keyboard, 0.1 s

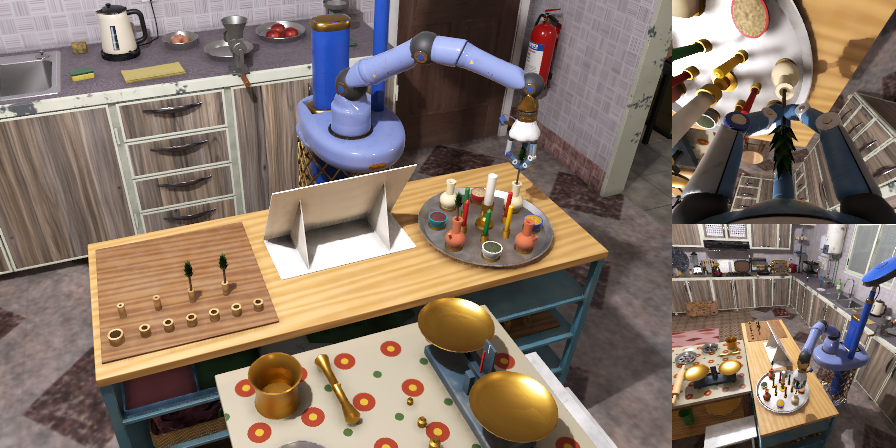R 569 1004 1682, 3 100 -8, 100 -2 7, 1, tips 0 -9 146, 8 4 146, -8 4 147. Base. Camera 1176, 0 59 81, 100 0 0

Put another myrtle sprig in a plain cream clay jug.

> f2 x1
